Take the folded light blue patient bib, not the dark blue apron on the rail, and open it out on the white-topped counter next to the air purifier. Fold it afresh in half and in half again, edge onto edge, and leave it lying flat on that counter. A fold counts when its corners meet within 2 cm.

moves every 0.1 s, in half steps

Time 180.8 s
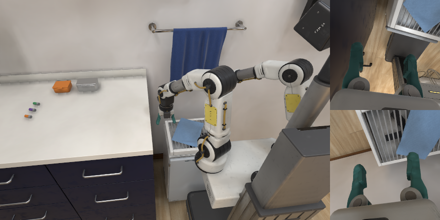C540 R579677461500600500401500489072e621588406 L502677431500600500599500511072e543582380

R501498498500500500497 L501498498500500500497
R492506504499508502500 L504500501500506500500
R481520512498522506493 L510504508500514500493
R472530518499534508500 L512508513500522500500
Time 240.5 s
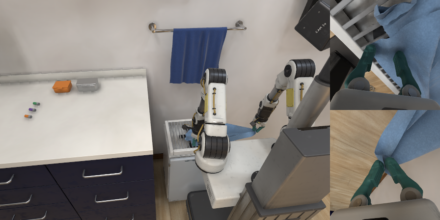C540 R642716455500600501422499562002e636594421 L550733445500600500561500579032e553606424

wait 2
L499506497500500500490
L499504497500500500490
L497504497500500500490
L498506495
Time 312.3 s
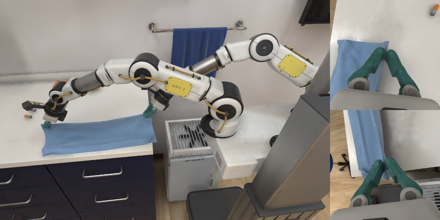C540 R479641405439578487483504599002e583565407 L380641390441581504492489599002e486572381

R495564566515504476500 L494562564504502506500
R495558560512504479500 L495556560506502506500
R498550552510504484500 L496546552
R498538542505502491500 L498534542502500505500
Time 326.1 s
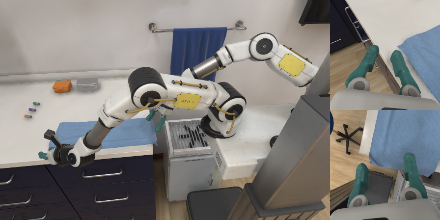C540 R487643393451582470446500584062e583566410 L390647360414537534547532583022e488571353

hold
hold
hold
L502498501
L501498504498498495490
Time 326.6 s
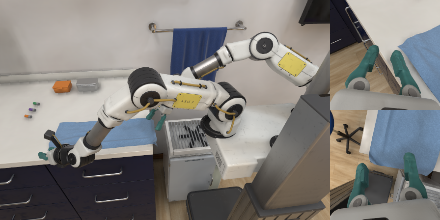C540 R487642393452582469446500584062e584565410 L390647360414537534547532583022e488571353

L495498509490494481500
L493496513483492471485
L493496513481490465500
L493498514481490464484
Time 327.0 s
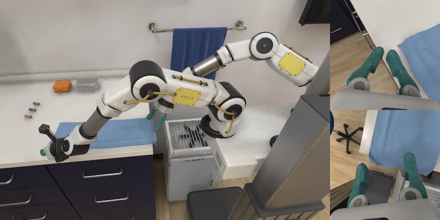C540 R487642393452582469446500584062e584565410 L388647362420554526548531582004e489567358

L492502516481488465500
L492506516480488467500
L493510521481488465500
L493512525481488464500
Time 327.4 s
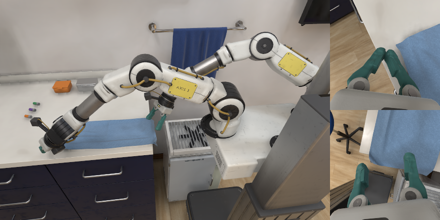C540 R487642393452582469446500584062e584565410 L386649365434574513550530582000e486569373

L492514527481488465500
L496514524483490471500
L502510513489494483500
hold
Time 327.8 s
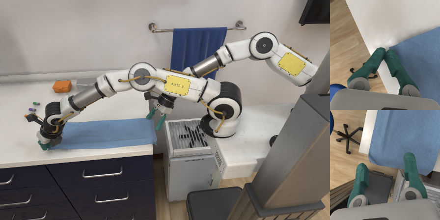C540 R487643393452582469446500584062e584565410 L384651370450586500550529581000e484581384

L505498498
hold
hold
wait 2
L503498497
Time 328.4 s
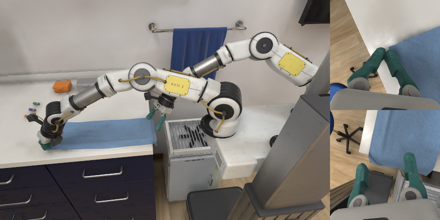C540 R487642393452582469446500584062e584565410 L384651370450586500550529582000e484581384

hold
hold
hold
L492498493500500500525
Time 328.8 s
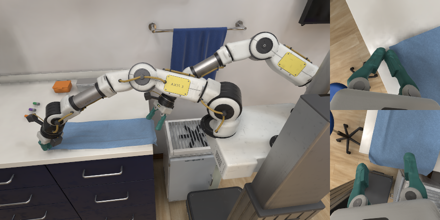C540 R487642393452582469446500584062e584565410 L384651370450586500550529582000e484581384

L481498489500500500540
L473500486500500500540
L475500487500500500540
L486504491500500500539
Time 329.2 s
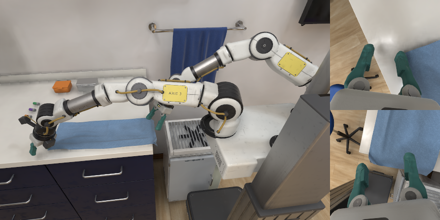C540 R487642393452582469446500584062e584565410 L378652367450587499550529582050e481590378

L499506497
L504508499
L506508502
L508504507
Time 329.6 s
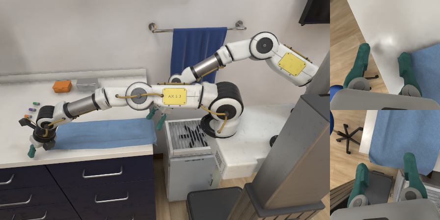C540 R487642393452582469446500584062e584565410 L378654367450587499550529582050e481594376

L514500515
L519500519
L518500521
L512500513
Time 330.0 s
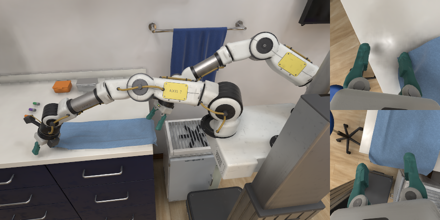C540 R487642393452582469446500584062e584565410 L380654371450587500550529582050e482589381

L507500505
hold
hold
L504494501
L506492502
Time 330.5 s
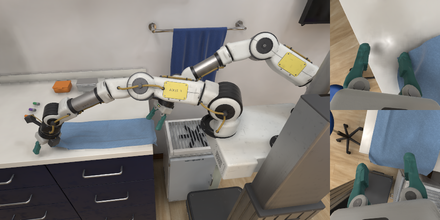C540 R487642393452582469446500584062e584565410 L381654371450587500550529582051e482588382

L512490508
L516494514
L515498512
L509504505
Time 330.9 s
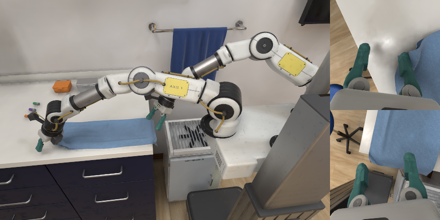C540 R487642393452582469446500584062e584565410 L383653374450587500550529581051e483584385

hold
hold
L503498497
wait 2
L503496499502500501497
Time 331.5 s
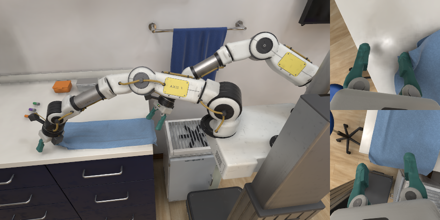C540 R487642393452582469446500584062e584565410 L383654373450587500550529582051e483585385

L501482492502504505497
L499470485506506508493
L502468477509512516500
L504476476515516522496
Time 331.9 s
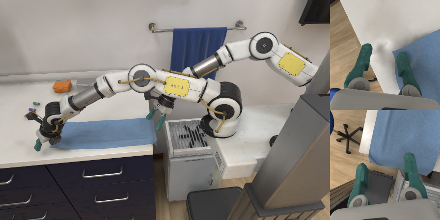C540 R487643393452582469446500584062e584565410 L382650371445584505552529580044e484580382

L506486477517520525500e507462445
L505490481516520527497
L505496487516520527500
L503496491518520528497
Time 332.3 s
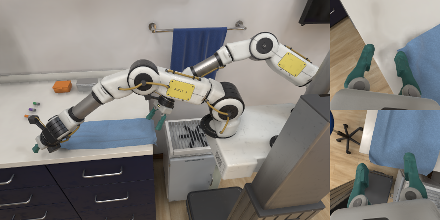C540 R487642393452582469446500584062e584565410 L383649368433571522557531576037e485573369

L503498492518520526500
L502500494518520526497
L501502496518520528500
L501504496516518527500
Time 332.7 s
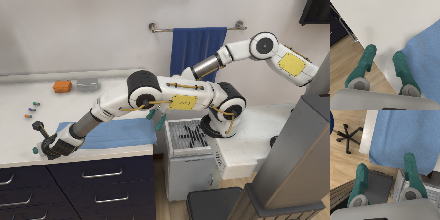C540 R487642393452582469446500584062e584565410 L382649367426555539562533572031e486576356

L501502496510512519500
hold
hold
hold
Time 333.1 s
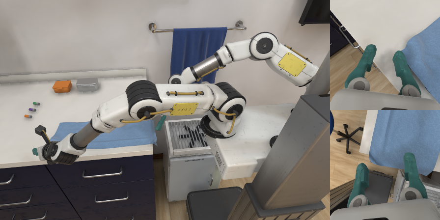C540 R487642393452582469446500584062e584565410 L382649366424547545562534570031e486579352

hold
hold
L504498501
hold
hold
L504496501
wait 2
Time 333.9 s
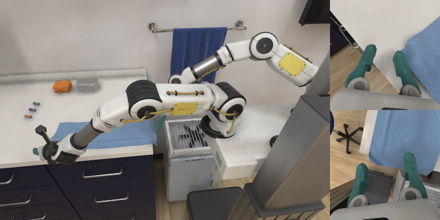C540 R487642393452582469446500584062e584565410 L382649366424547545563534570031e486579352

L528494504
L553492506
L547492506
hold
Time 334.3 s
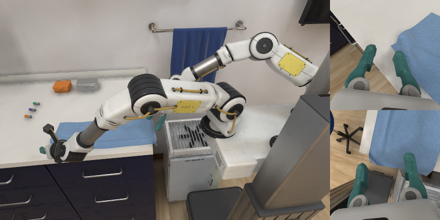C540 R487642393452582469446500584062e584565410 L389648367424547545562534570031e489573349

hold
hold
hold
hold
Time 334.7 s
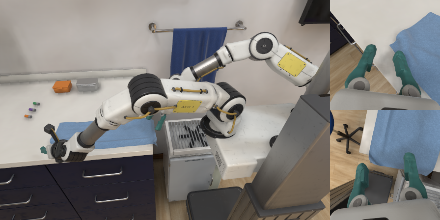C540 R487643393452582469446500584062e584566410 L389649367424547545563534570031e489573349

L503494499
L503496499
hold
hold
L499494504502490488500
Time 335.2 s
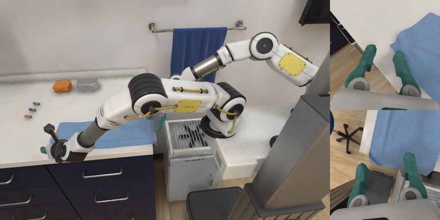C540 R487642393452582469446500584062e584565410 L389648367424547545563534570031e489573349

L497492508504478478500
L497488509504472472500
L499490510504472472500
L496492511504472472500
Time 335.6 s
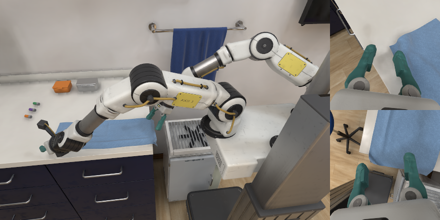C540 R487642393452582469446500584062e584565410 L388647368427559534555522581031e489568355

L495494513504470472500
L494496517504470472500
L494498523504470472500
L492502533504472472500
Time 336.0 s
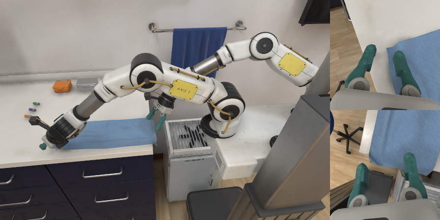C540 R487642393452582469446500584062e584565410 L386647372434572522540509591031e487567370

L490506539504472472500
L489512543504472472500
L491512543503472474500
L496508530502482484500
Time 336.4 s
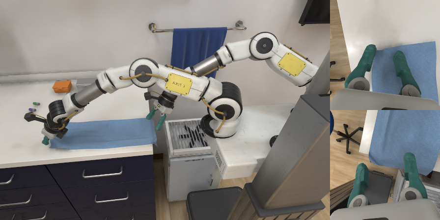C540 R487642393452582469446500584062e584565410 L384649380446583513524500597031e485577384

L502502513500492494500
hold
hold
L503498497
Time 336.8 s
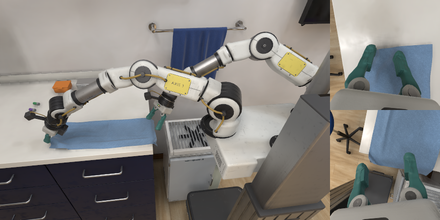C540 R487642393452582469446500584062e584565410 L383649382448585511520500598031e485579386

hold
hold
L503498497
hold
hold
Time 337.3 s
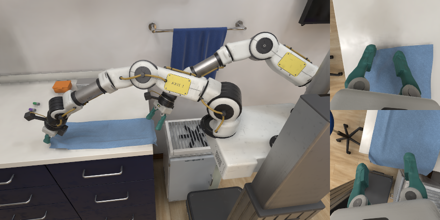C540 R487642393452582469446500584062e584565410 L383649381448585511520500598031e485579385

hold
L503502503500492500508
L502506507500484500514
L502506511500480500500
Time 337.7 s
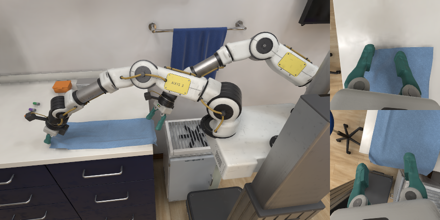C540 R487642393452582469446500584062e584565410 L383651382447585507513500599044e485580387

L503506510500480500500
L502510507
L502516501
L503512499
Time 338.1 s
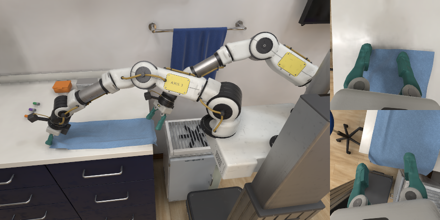C540 R487642393452582469446500584062e584565410 L383653383447585504506500600045e485582390

hold
hold
L504496499500500500489
hold
hold
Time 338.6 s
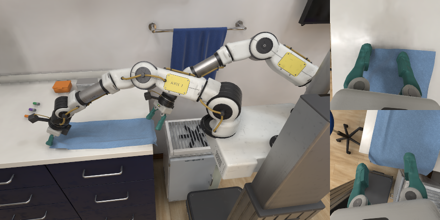C540 R487642393452582469446500584062e584565410 L383654384447585504506500600045e485583390

hold
hold
hold
L503496499500500500489
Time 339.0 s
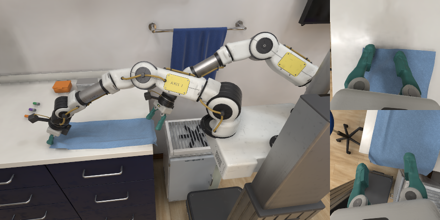C540 R487642393452582469446500584062e584565410 L383654384447585504506500600029e485583390

hold
hold
hold
L503498499500500500489
L503500499
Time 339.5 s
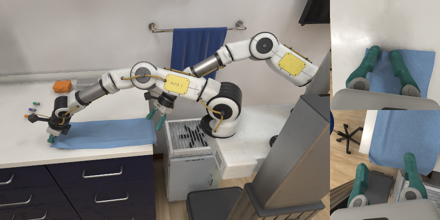C540 R487642393452582469446500584062e584565410 L383654384447585503506500600012e485583390

hold
hold
hold
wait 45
L505498498499500502494
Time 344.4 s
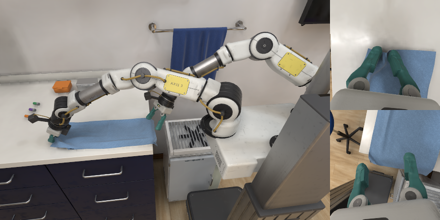C540 R487642393452582469446500584062e584565410 L383654384447585503506500600012e485583390

L505498498499500502494
L504498499500500500494
hold
L503498499
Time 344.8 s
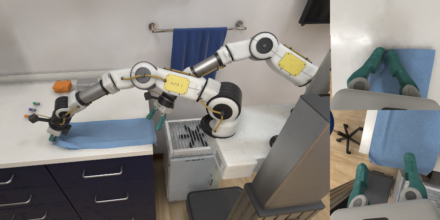C540 R487642393452582469446500584062e584565410 L383654384447585503506500600002e485583390

hold
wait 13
L508476507497508501500
L512456515496516501500
L517450525491522501500
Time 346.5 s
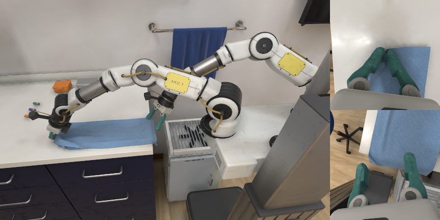C540 R487643393452582469446500584062e584565410 L384650385447585505511502599002e486579391

L522460533489528500500
L525474543487532502500
L528486546487532502500
L529502549487532500500
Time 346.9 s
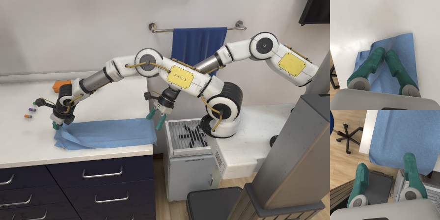C540 R487642393452582469446500584062e584566410 L388645393447585508532510594002e489572394

L530514547487532500500
L528526546487530500500
L526530541489526500500e504510518
L517520525494516500500
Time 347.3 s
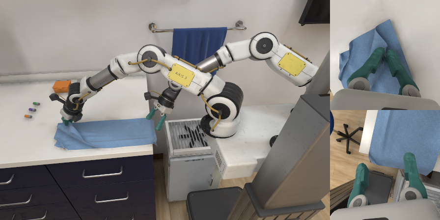C540 R487642393452582469446500584062e584566410 L393650403450586512550518585002e491571397

L509506510
hold
hold
hold
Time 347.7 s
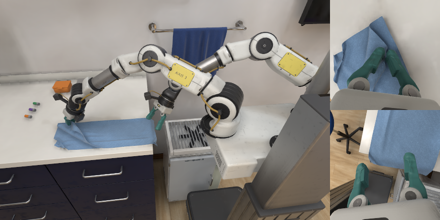C540 R487642393452582469446500584062e584566410 L394651404450586512553519583002e491571398

hold
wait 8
L514508507
L524518515500500500507
L522514514
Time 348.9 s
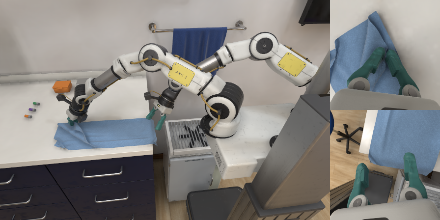C540 R487642393452582469446500584062e584566410 L397654406450586512553519583002e492571399

L512502508500500500517
R503498499 L506494502
L503488499500500500506
L496462492
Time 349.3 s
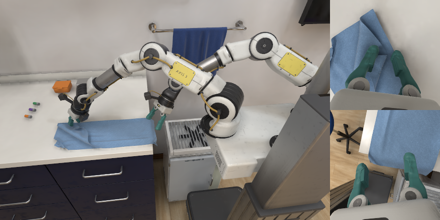C540 R487643393452582469446500584062e584566410 L397652407450586512553519583023e493570400

L488438485502498501504
L479440469506488500500
L472460454510476497504
L468480440511470498500
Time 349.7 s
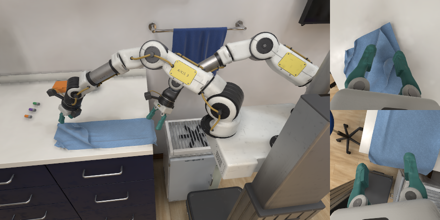C540 R487642393452582469446500584062e584566410 L393642400450586510543515589031e493568397

L465492432511472498500
L461508418509482499500
L462518412
L477516439
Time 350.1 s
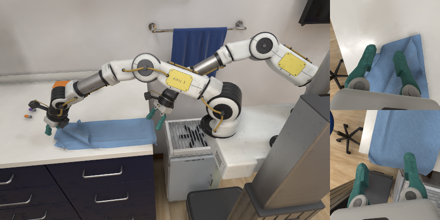C540 R487642393452582469446500584062e584566410 L385645384450586509534510594031e487575389

L493506472
hold
hold
hold
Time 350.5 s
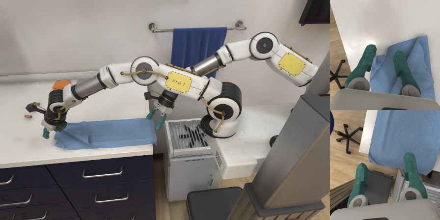C540 R487642393452582469446500584062e584565410 L384645383449586509534510594031e486576387

L510512501506508502493
L518526504512516502486
L524532504516522502500
L522532504516522502500
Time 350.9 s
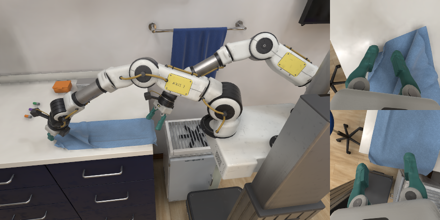C540 R487642393452582469446500584062e584566410 L387651384450584521544503590017e485575383

L516530502512514502500
L508528501
L504522501
L503514499500500500510
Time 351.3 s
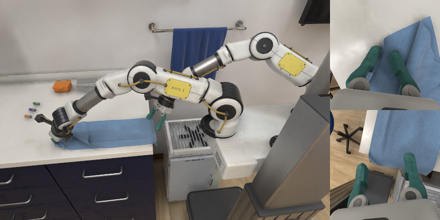C540 R487642393452582469446500584062e584566410 L388656385450583527547500588016e484577379

L500504494
L499502491500500500520
L498502489
L496502488501500498518
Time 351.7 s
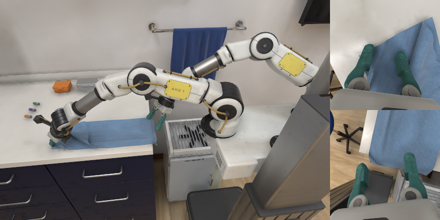C540 R487642393452582469446500584062e584566410 L387656383450582527548500588041e484578378

L497502486
L497502486500500500509
L498502489
L498502489500500500510
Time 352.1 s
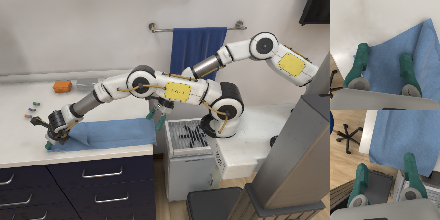C540 R487642393452582469446500584062e584566410 L386656381450582527548500588059e483580377

L498504489
L498502489
L499500491
L501494496
